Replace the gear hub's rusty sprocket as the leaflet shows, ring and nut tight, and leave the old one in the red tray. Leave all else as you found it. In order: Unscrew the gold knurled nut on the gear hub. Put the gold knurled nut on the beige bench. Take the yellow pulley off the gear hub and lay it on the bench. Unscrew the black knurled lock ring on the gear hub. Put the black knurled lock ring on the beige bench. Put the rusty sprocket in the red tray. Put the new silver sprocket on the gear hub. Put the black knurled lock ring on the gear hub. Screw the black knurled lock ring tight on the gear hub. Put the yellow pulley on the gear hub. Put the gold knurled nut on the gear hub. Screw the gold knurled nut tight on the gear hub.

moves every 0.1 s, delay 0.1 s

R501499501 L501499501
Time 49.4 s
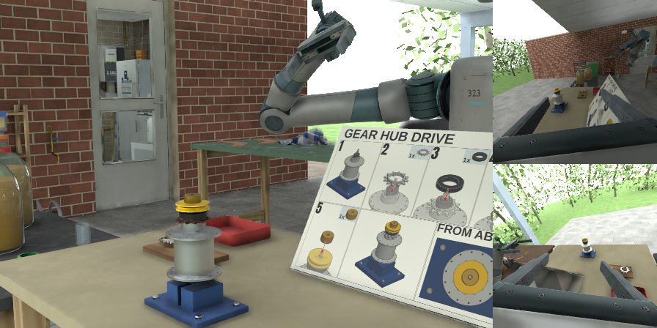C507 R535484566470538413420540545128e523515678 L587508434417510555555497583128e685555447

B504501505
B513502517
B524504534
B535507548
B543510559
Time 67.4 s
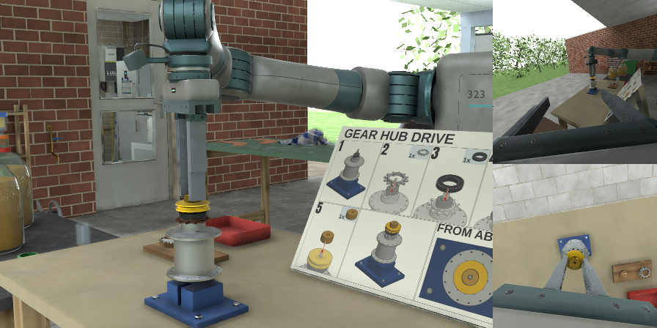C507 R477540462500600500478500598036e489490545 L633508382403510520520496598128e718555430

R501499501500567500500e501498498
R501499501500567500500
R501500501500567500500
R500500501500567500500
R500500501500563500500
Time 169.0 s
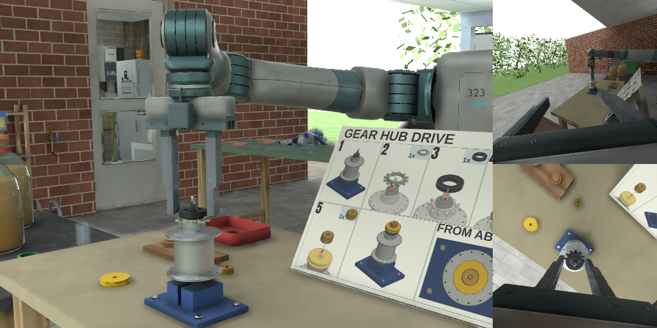C507 R477546461500600500595500468043e488492545 L633508382403510520520496598128e718555430

R501499501500500500490
R501499501500504500490
R501499501500522500490
R501499501500544500500
R501499501500559500500
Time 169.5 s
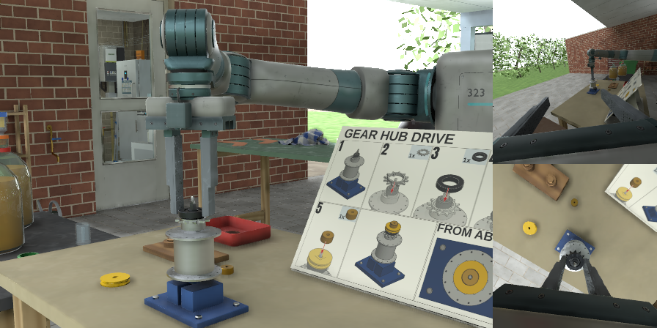C507 R477546461500600500585500447043e488492545 L633508382403510520520496598128e718555430

R501499502500565500500e501498499
R501499502500566500500
R501499502500567500500
R501499502500567500500
R500499502500567500500
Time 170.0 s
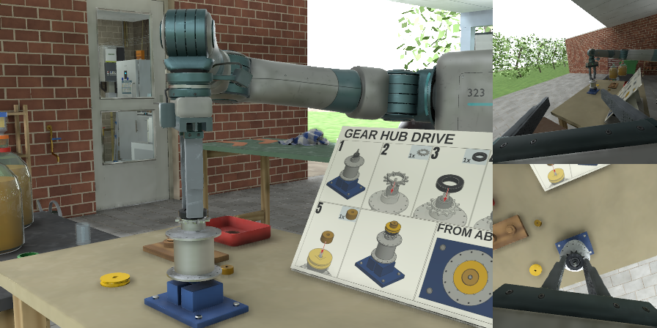C507 R477546462500600500512500401043e488491546 L633508382403510520520496598128e718555430

R500499502500567500500
R500499501500567500500
R501499501500567500500e502497497
R501499501500566500500
R501499501500566500500
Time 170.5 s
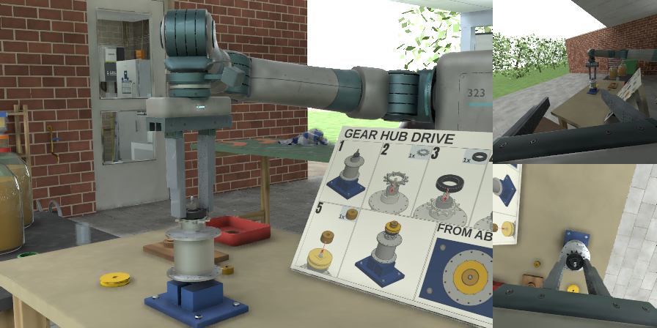C507 R477546462500600500422500438043e488491546 L633508382403510520520496598128e718555430

R501499502500567500500
R501499502500567500500
R501500502500567500500
R501500501500567500500
R501500501500567500500
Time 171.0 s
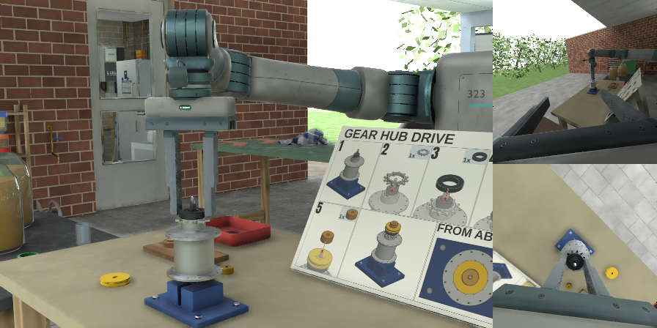C507 R477546462500600500410500543043e488490546 L633508382403510520520496598128e718555430

R501500501500566500500e502496497
R501499501500566500500
R501500501500567500500
R501500501500567500500
R501499501500567500500
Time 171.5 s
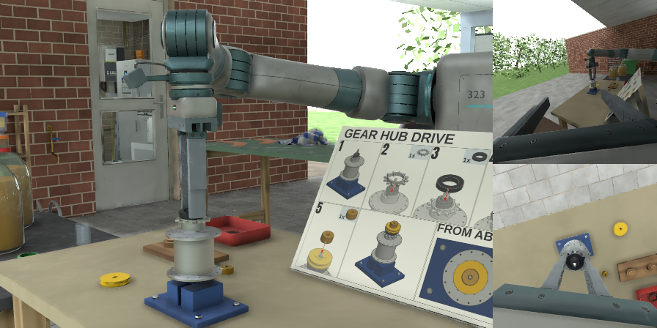C507 R477546462500600500489500599043e488489546 L633508382403510520520496598128e718555430

R501499501500567500500
R501499501500567500500
R500499501500567500500
R500499501500566500500
R500499501500563500500
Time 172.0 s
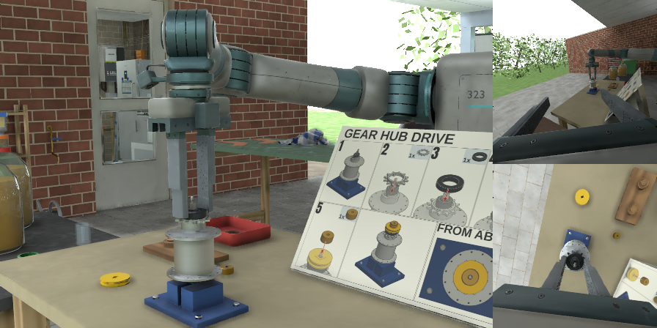C507 R477546462500600500578500562043e488488546 L633508382403510520520496598128e718555430

R500499501500545500500
R500499501500525500514
R500499501500509500512
hold
hold
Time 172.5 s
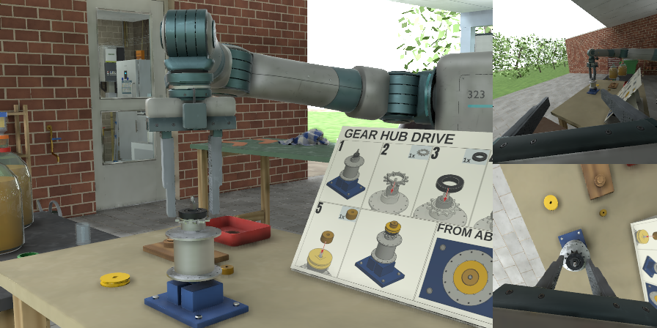C507 R477546461500600500597500526055e488488546 L633508382403510520520496598128e718555430

R500499501500496500500
R500499502500478500500
R500499502500456500500
R500500502500441500500e501500498
R500500502500435500500
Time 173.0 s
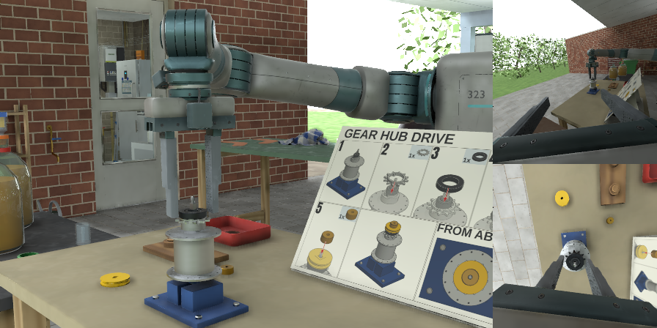C507 R477546462500600500583500555055e488488546 L633508382403510520520496598128e718555430

R501499502500433500500
R501499502499433500500
R500499501499433500500
R500499501500433500500
R500499500500433500500
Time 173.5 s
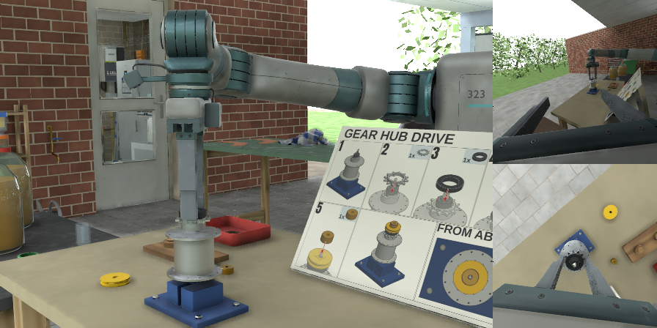C507 R477546462500600500497500600055e488489546 L633508382403510520520496598128e718555430

R501499500500433500500
R501500501500433500500
R500500501500433500500
R500499502500433500500
R500499501499434500500e501498498
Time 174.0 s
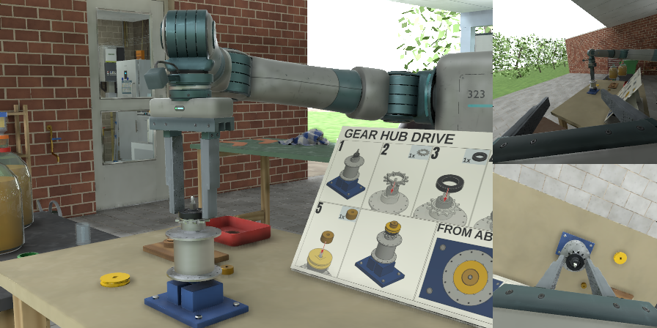C507 R477546462500600500409500541055e488491545 L633508382403510520520496598128e718555430

R501499502499434500500
R500499501500433500500
R501499501500433500500
R501499501500433500500
R501499501500433500500
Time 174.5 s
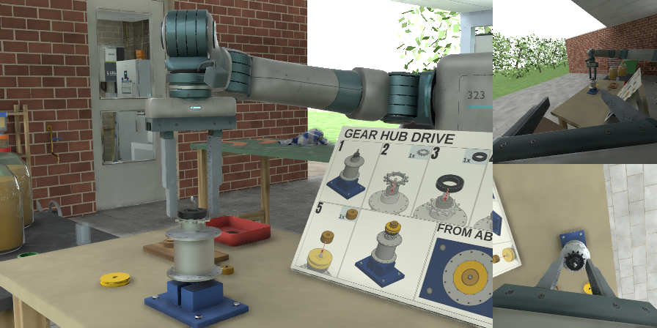C507 R477546462500600500417500444055e488490546 L633508382403510520520496598128e718556430

R500499502500433500500
R500499501500433500500
R500499501500433500500
R500499501500433500500
R501499501500433500500
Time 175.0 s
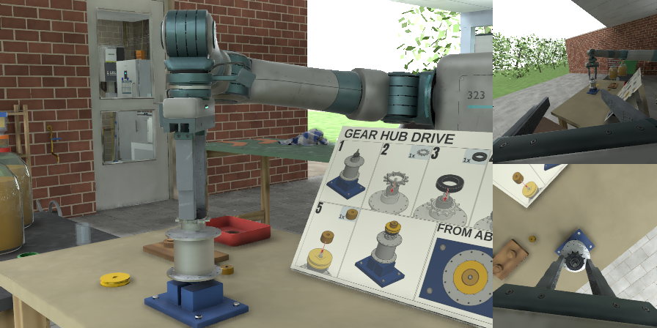C507 R477546462500600500504500400055e488492546 L633508382403510520520496598128e718556430

R500500501500434500500
R500500501500434501500e501499496
R500500501500433501500
R501499501500437500500
R501499502500456500500
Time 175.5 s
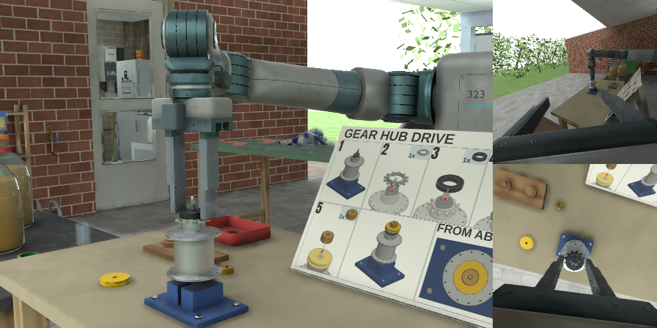C507 R477546461500600500582500442055e488492546 L633508382403510520520496598128e718555430

R500499501500477500500
R500499501
hold
hold
R500499501500500500460
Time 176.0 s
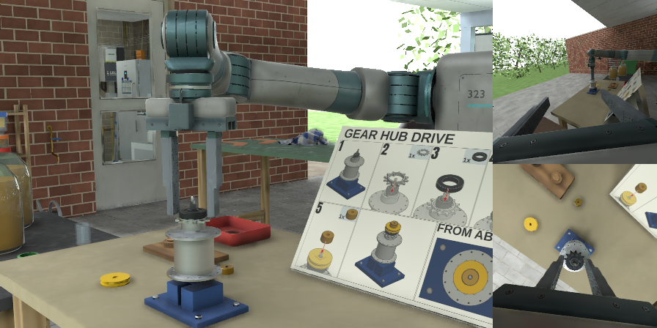C507 R477546461500600500595500469055e488492546 L633508382403510520520496598128e718555430

R500499501500500500460
R501499501500500500460
R501499501500500500490
R501499501500504500490
R501499501500522500490
R501500501500543500500
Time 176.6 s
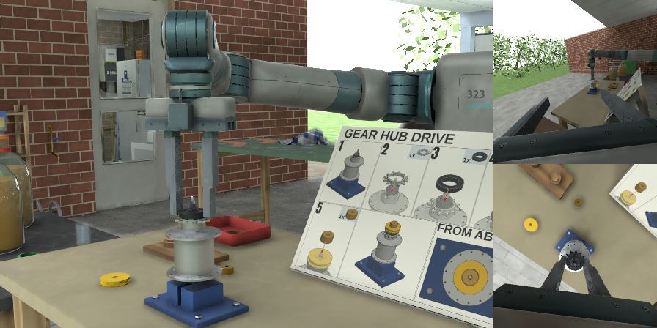C507 R477546462500600500594500466043e488492546 L633508382403510520520496598128e718555430

R501500501500557500500
R501499502500562500500
R501500502500563500500
R501500502500564500500e501498498
R501500502500564500500
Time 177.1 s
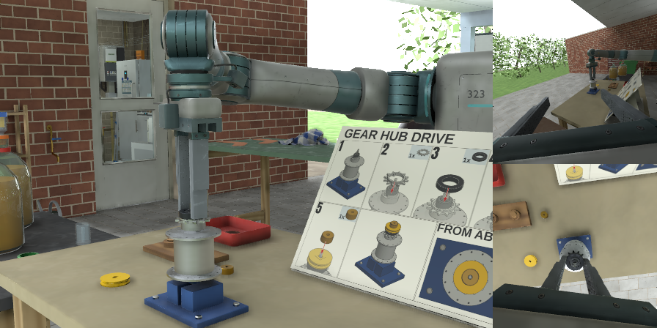C507 R477546462500600500535500406043e488492546 L633508382403510520520496598128e718555430

R501500502500564500500
R501500502500564500500
R501500501499564500500
R501500501499565500500
R501500502499565500500
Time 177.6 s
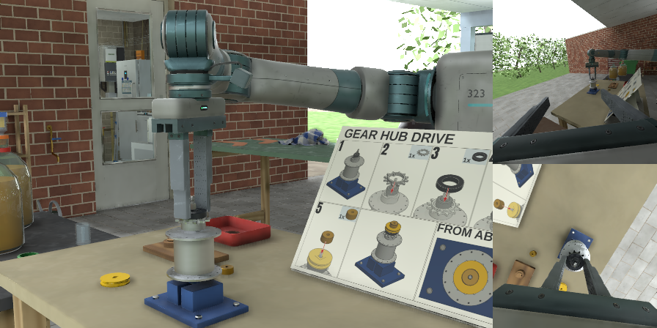C507 R477546462500600500434500424043e488491546 L633508382403510520520496598128e718555430

R501500502499564500500
R501500502499564500500e500499499
R501500502500564500500
R501500502500564500500
R501500502500564500500
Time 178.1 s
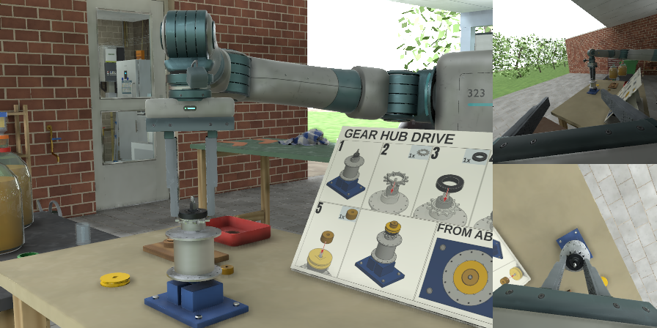C507 R477546462500600500400500502043e488491546 L633508382403510520520496598128e718555430

R501500502500564500500
R501500501500564500500e502497497
R501500501500564500500
R501500501500565500500
R501500501500565500500
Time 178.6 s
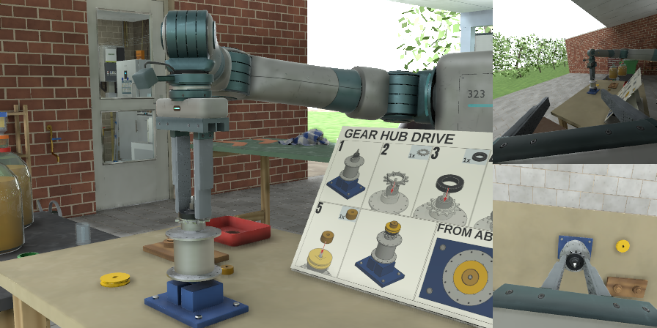C507 R477546462500600500453500588044e488489546 L633508382403510520520496598128e718555430

R501500501500566500500
R500500501500565500500
R500500501500566500500
R500499502500564500490
R500499502500546500490
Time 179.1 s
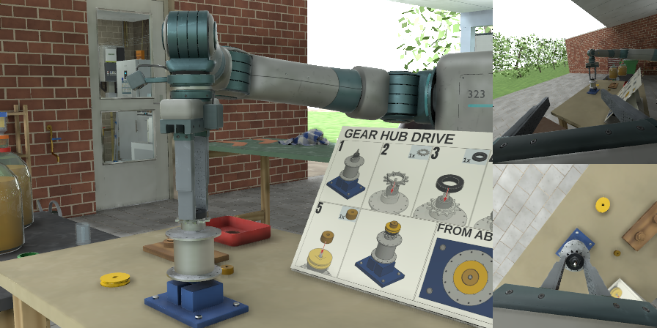C507 R478546462500600500546500589043e488489546 L633508382403510520520496598128e718555430

R500499502500524500490
R500499502500509500490
R500499502500504500490
hold
hold
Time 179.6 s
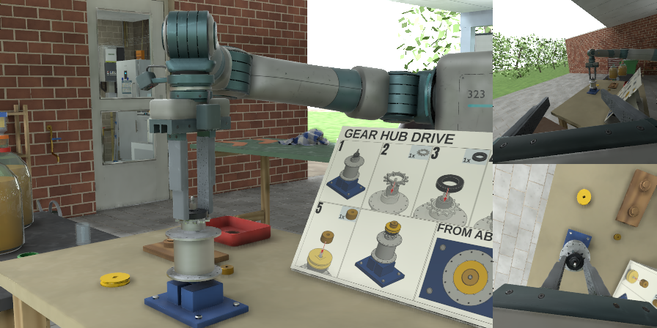C507 R478546462500600500562500578043e488489546 L633508382403510520520496598128e718555430

hold
hold
R500499502500501500519
hold
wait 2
R501494501
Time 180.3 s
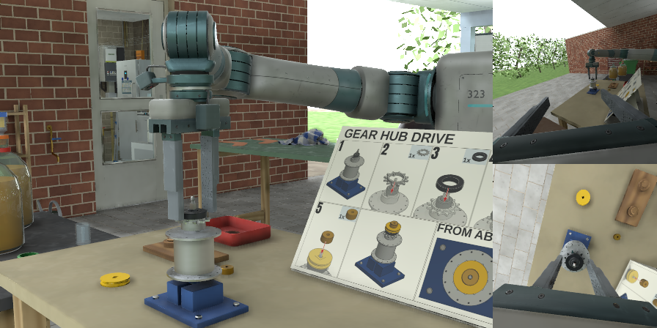C507 R477546462500600500563500578062e488489546 L633508382403510520520496598128e718555430

R501484502
R499472503
R496461505499498501500e504479498
R488462512499493503500
R476471521499488505500
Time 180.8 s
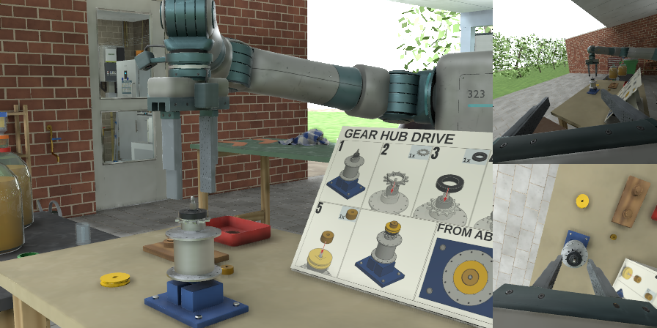C507 R476535463498600499561501580062e489483547 L633508382403510520520496598128e718555430

R463484531500484506505
R454493539500482507500
R449499543500482507500
R447504546500482508500
R449513545501482508500
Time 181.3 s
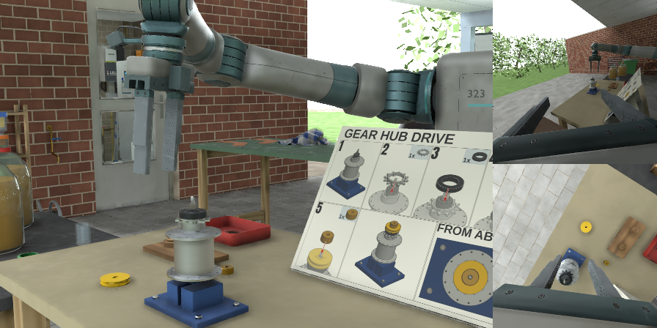C507 R457531479489599497538507592067e485483562 L633508382403510520520496598128e718555430

R452525542501482508500
R459539535502482508505
R469552525502482508500
R480558516502482508500e495523519
R489560509503482508500
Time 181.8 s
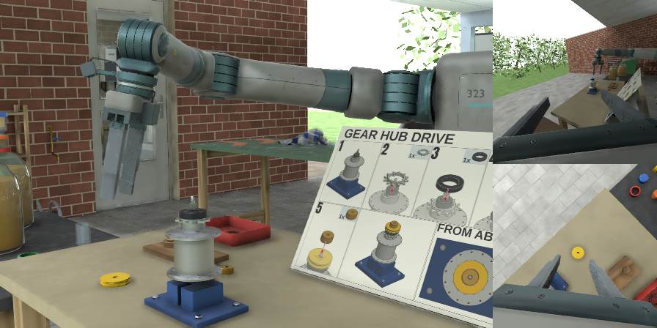C507 R440549493478598495510507599072e481492577 L633508382403510520520496598128e718555430

R494555504503482508500
R497549502503482509500
R499539500503483508503
R500528500503486507500
R500516500502490505495
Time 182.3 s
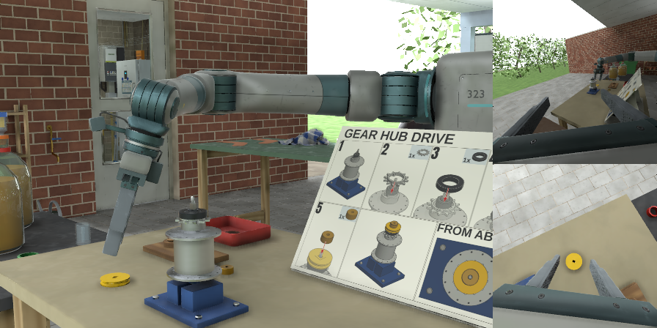C507 R438569494469595494485502599075e481499580 L633508382403510520520496598128e718555430

hold
R501502501
hold
hold
hold
hold
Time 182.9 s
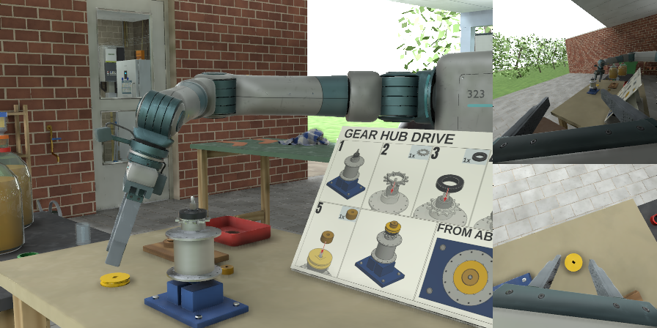C507 R438572494466594493479500598070e480500581 L633508382403510520520496598128e718555430

hold
R501505500
R501512500
R501518500
R501520501
R501517501
R502513501
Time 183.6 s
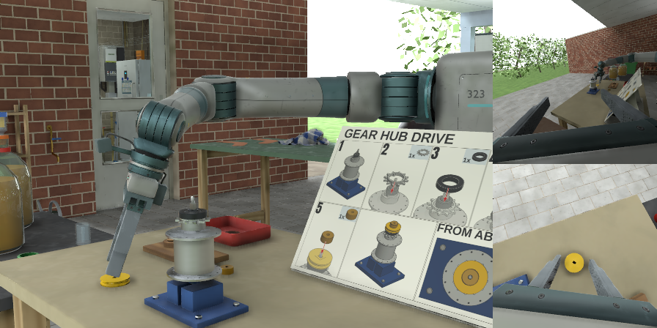C507 R438577493466594493479500598070e480503580 L633508382403510520520496598128e718555430

R501508501
R501504501
hold
hold
R501499501500500500460
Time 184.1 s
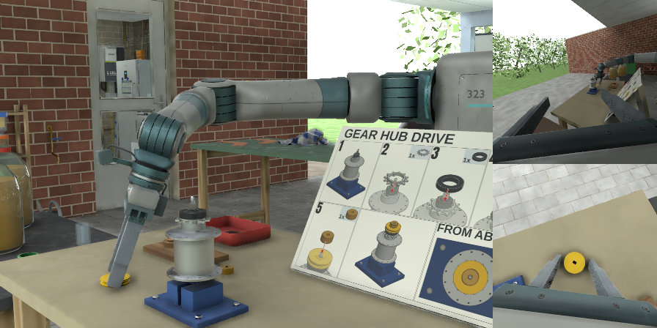C507 R438582494466594493479500598070e480504580 L633508382403510520520496598128e718555430

R501499501500500500460
R501499501500500500460
R500499501500500500490
R500499501500500500490
R500497501500500500490
R501494500
R501489500
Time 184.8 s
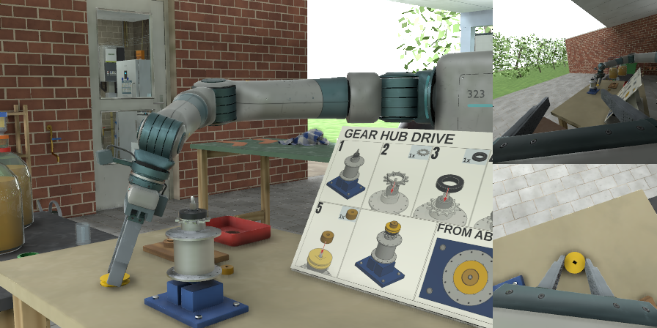C507 R438581494466594493479500598051e480504580 L633508382403510520520496598128e718555430

R501486500
R501485501
R501487501e500493498 Le497500499
R501491501
hold
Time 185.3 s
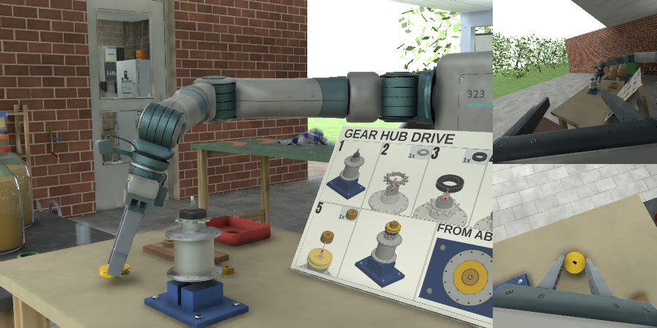C507 R438576494466594493479500598051e480502581 L633508382403510520520496598128e718555430

hold
hold
R500489500500496499500
R500478500500492499500
R500462500500487499500
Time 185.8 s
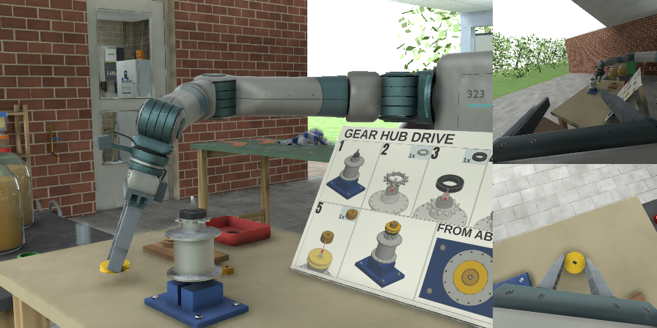C507 R438573493467594492475500597051e480500582 L633508382403510520520496598128e718556430

R501451500501484498500
R501440499501482498500
R503435498501481498500
R507435495501481499500e502477497
R512437491500481499500e503475495
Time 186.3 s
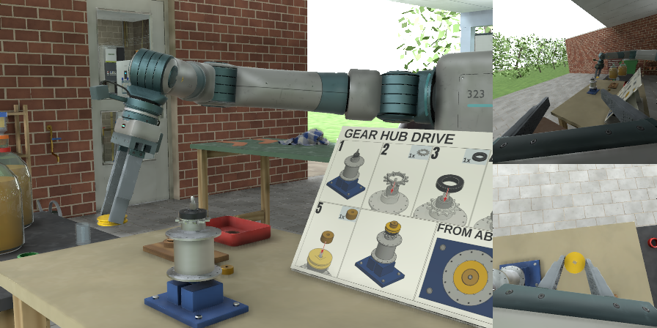C507 R439548492473595485450500587051e481493584 L633508382403510520520496598128e718555430

R521441484500481499500
R530448478500481500500
R540461470500481500500
R546475465500481500500
R550487462499481500500
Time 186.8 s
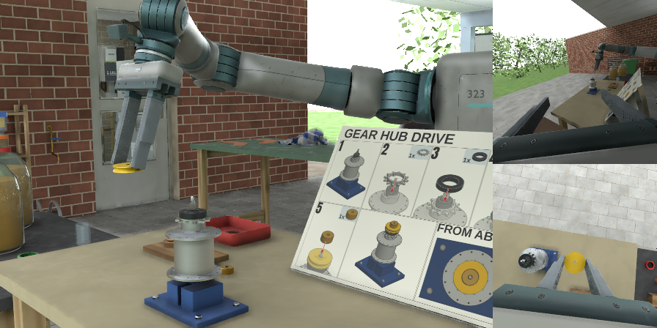C507 R452528482479595478427500569051e482484578 L633508382403510520520496598128e718556430

R551495461498481500500
R551500461498481501500e503498474
R547503463498482501500e504497474
R539507470498485501500
R529512478498488500500
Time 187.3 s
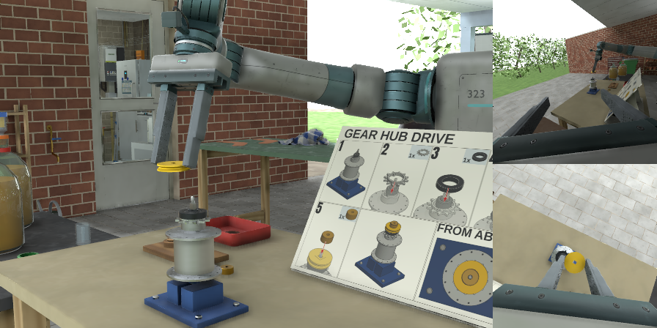C507 R473528465484594471412500547051e484483568 L633508382403510520520496598128e718556430

R517514488
R508514496
R503513500
R501511501
hold
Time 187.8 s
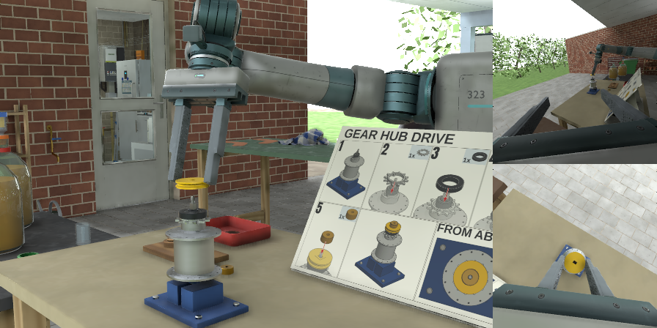C507 R477534462486594469409500541051e483485567 L633508382403510520520496598128e718556430

hold
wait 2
R500500501
R500501500
R500503500500500501500
R500504500
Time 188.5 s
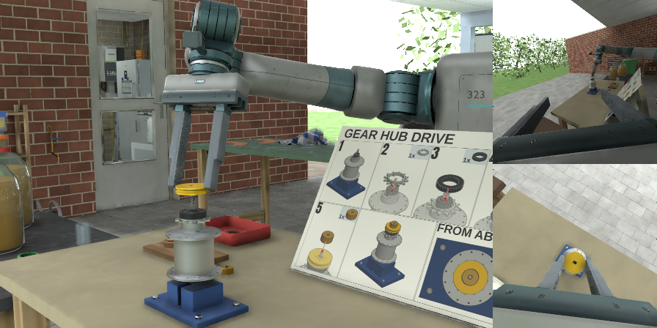C507 R477536462486594469409500541051e483486567 L633508382403510520520496598128e718556430

R501505500
R501505500
R500507501
R500509501
R500510501
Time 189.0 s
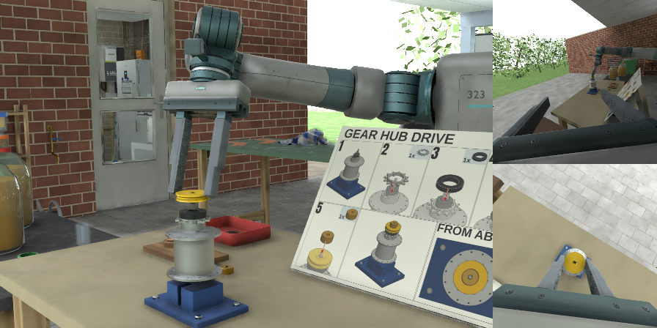C507 R477539461486594469409500541051e483488567 L633508382403510520520496598128e718556430

R500509501
R500507501
R500504501
R500502501
hold
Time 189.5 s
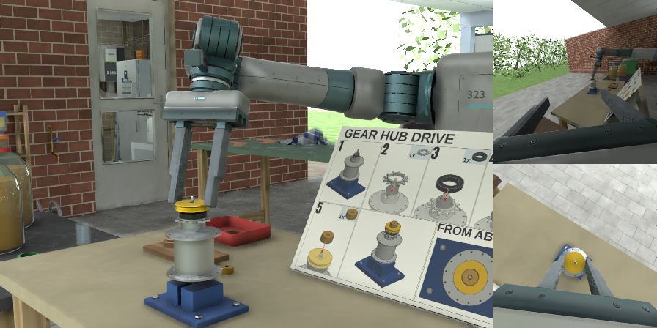C507 R477542461486594469409500541051e483489567 L633508382403510520520496598128e718556430

hold
R500501501500500500520
hold
hold
hold
R501493501
